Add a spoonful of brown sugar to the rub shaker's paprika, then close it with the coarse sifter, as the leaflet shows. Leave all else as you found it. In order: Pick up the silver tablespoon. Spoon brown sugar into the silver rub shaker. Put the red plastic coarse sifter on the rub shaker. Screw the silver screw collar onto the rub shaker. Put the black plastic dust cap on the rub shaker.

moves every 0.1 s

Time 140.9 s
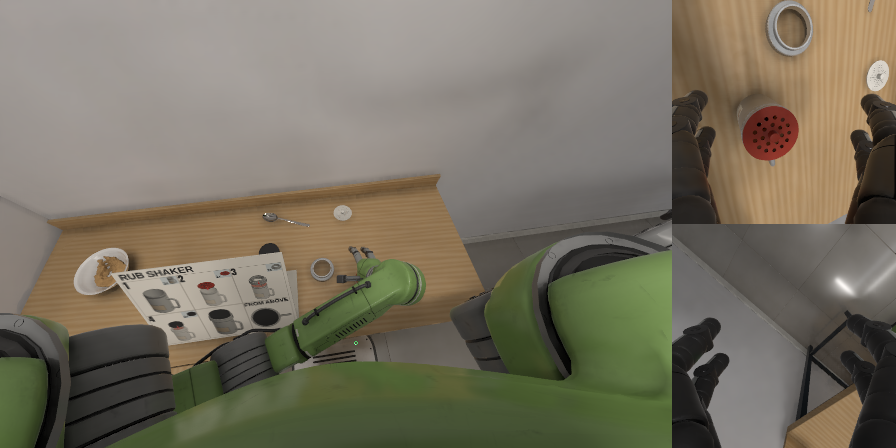C560 R706628312521597509435521427109t518438647i518562647m482562647r482438647e620578280 L515663300479591537504463593126t519574647i518426647m482426646r482574647e459616245 E492560

R497498502500499500500 L496499499509512508500
R495499505500498500500 L495499498509512507500
R492502509500497500500 L495499499509513507500
R489505513499495500500 L495499499509513508500
R486506518499493500500 L495498499509513508500
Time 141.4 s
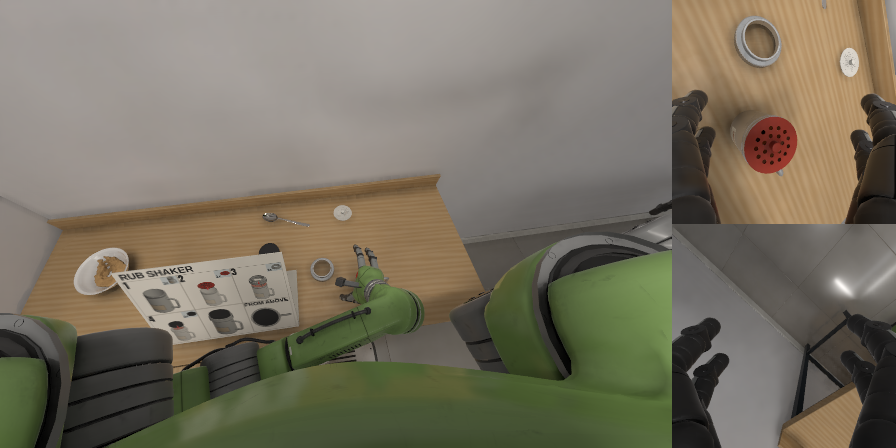C560 R703630318521597510439521423109t518437647i518562647m482562647r482438647e619579282 L512662301478580556530451582126t519574647i518426647m482426646r482574647e455617241 E492560

R482508523499491500500 L495498499509513507500
R478510526499490500500 L495499499509513507500
R474512528499489500500 L495500499510513508500
R471514529499488501500 L494500498510514508500
R469515529499486501500 L495500498510514508500
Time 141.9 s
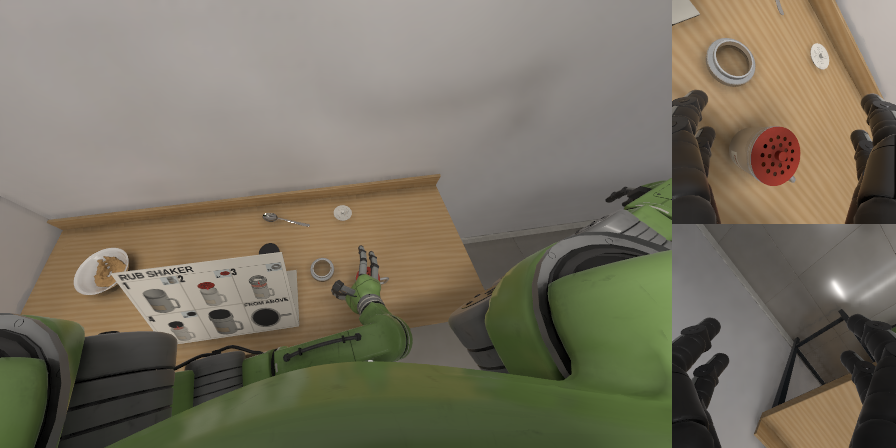C560 R691636332518598511455518412109t518437647i518562647m482562647r482438647e613586288 L510661301484567573555445563126t519574647i518426647m482426647r482574647e447618238 E492560

R468514528499486500500 L495500498510514508500
R466513525499486500500 L496501498510514508500
R464513523498486500500 L496501498510514509500
R463513521498486501500 L496501498510514508500
R462513520499486501500 L496502497510514508500
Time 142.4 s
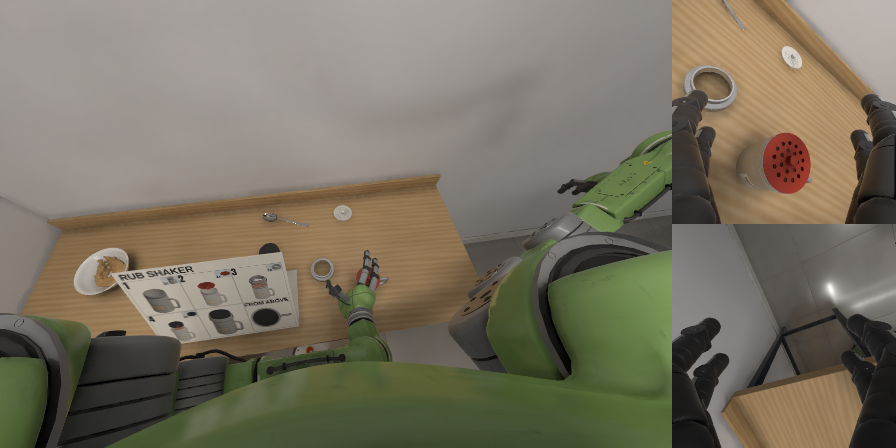C560 R674644345515598512479515404109t518437647i518562647m482562647r482438647e603595292 L509662301495551586576446536126t519574647i518426647m482426647r482574647e438620237 E492560

R462513518499486501500 L497502497510514508500e482507499
R461513516499486500500 L498502497510514508500
R460512515498486500500 L498502497509514508500e482511500
R459510515499486500500e478510502 L499503497509513507500
R458511513498486501500 L499503496509512507500e484511500
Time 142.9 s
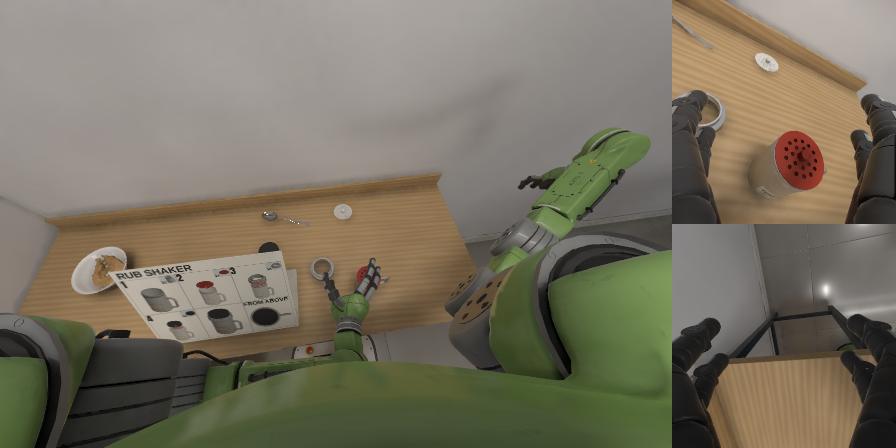C560 R653649354512598514504513401109t518437647i518562647m482562647r482438647e592604294 L509661301511537592588454508126t519574647i518426647m482426647r482574647e429622237 E492560

R457510511499486501500e477510499 L500503496509512506500
R456514508498486501500 L500506496509512507500e484512500
R457508509499486500500 L502504495508512507500
R456512506498486500500 L502506495508512507500e486509500
R458509504499486500500e478507494 L503504496509512507500
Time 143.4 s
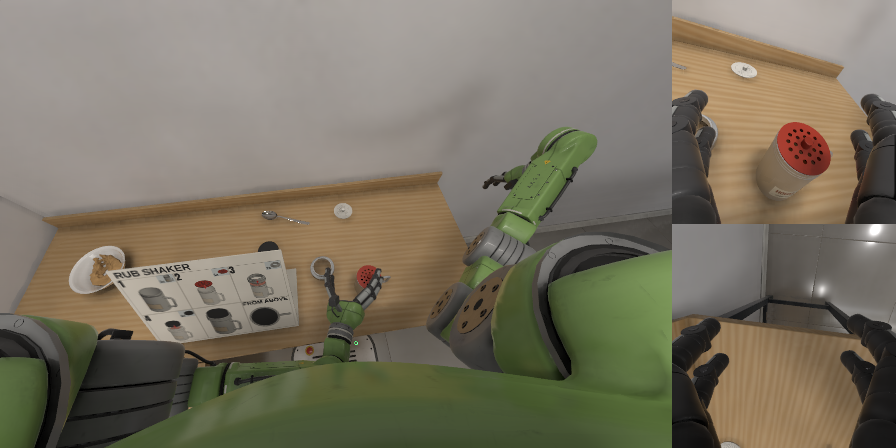C560 R632652359509599513528510405109t518437647i518562647m482562647r482438647e580608293 L511660299527525593593466483126t519574647i518426647m482426647r482574647e422622237 E492560

R456511502499486501500 L503506496509512507500e489504499
R455509502499486500500 L504506495508512506500
R453511501498486500500 L504508495508512506500
R454507503498486500500 L504506496508511506500
R455509502498486501500 L504509496507511506500
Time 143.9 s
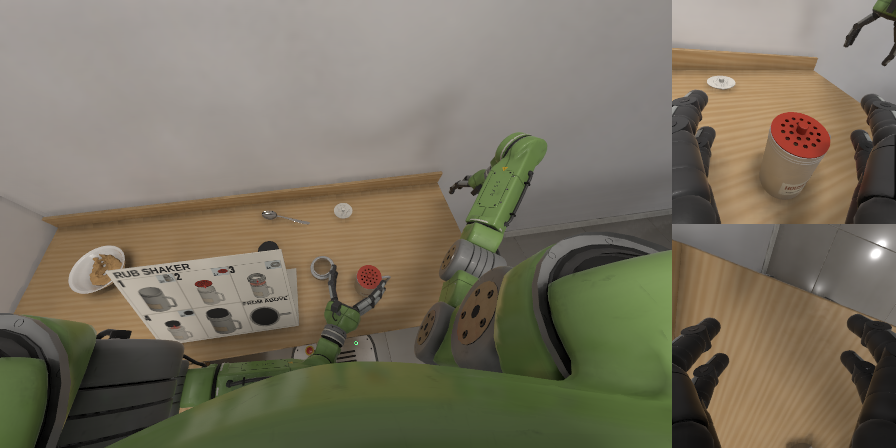C560 R609657361506599512551508415109t518437647i518562647m482562647r482438647e568613289 L514664298543516589590481460126t519574647i518426647m482426647r482574647e418624236 E492560

R456509500499486501500 L504509496506510505500
R456509498499486500500 L505509497506509505500
R455508498499486500500 L505510497506508505500
R454507497499486500500 L505511497505507504500
R455508496499486501500 L505511498504506503500
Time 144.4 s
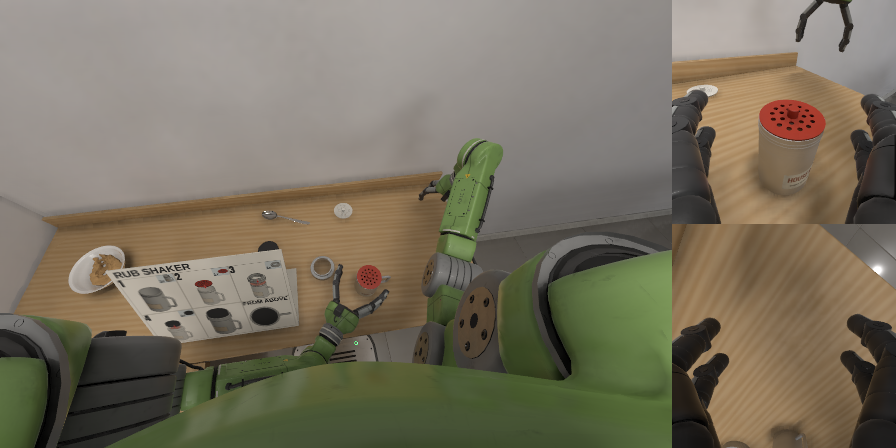C560 R588661360504599512569506428109t518437647i518562647m482562647r482438647e558617283 L517668297553512584585493447126t519574647i518426647m482426647r482574647e417625234 E492560

R456508495498486500500 L505512500503505503500
R456508495498486500500 L505512501503505503500
R456509493499485500500 L504512501503504502500
R457508492499485501500 L504513502502504502500
R457505492499485500500 L504513502e510503497
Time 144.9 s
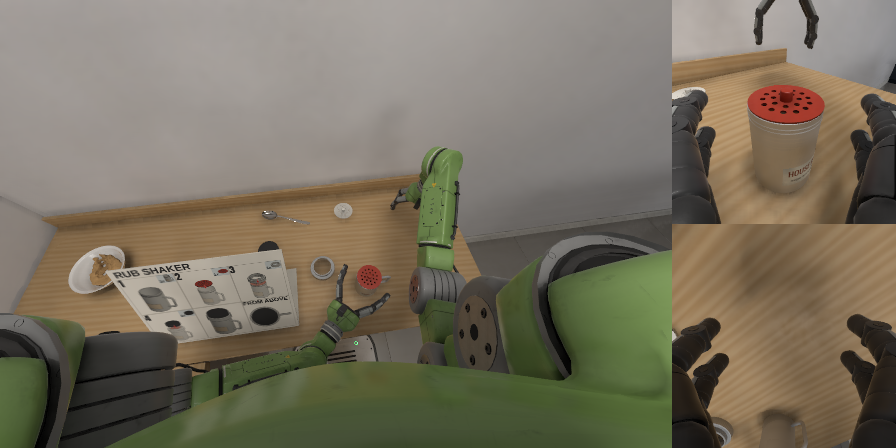C560 R563666358501600510587504451109t518437647i518562647m482562647r482438647e551620278 L520675298560510579580500440126t519574647i518426647m482426647r482574647e420628232 E492560

R456503492499485500500 L505514503501501501500
R456503491499485500500 L505513503
R456504490498485500500 L504514504
R456504490498484500500 L504513504
R456504489499483500500 L504512504
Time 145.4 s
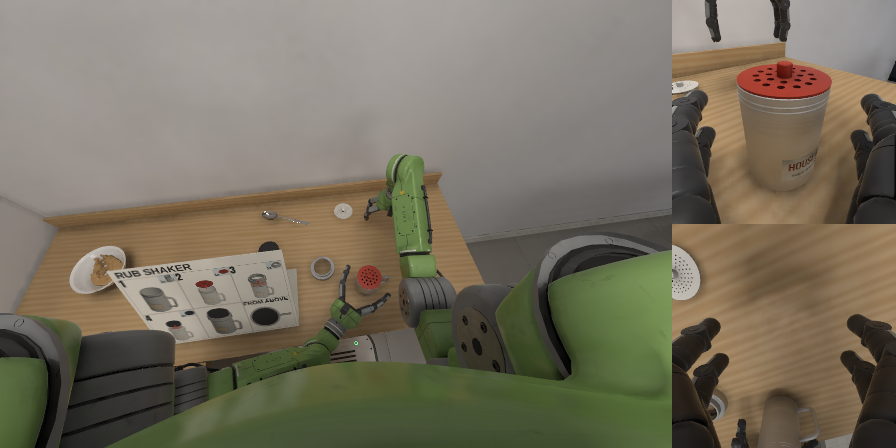C560 R541669353500600507597501477109t518437647i518562647m482562647r482438647e545621274 L522683300560509579580500440126t519574647i518426647m482426647r482574647e426632232 E492560

R457504489499483500500 L503510503
R459503487499483500500 L502509502
R460501486499483501500 L502507501
R461500485499483501500 L501504500
R463501483498484500500 L501502500
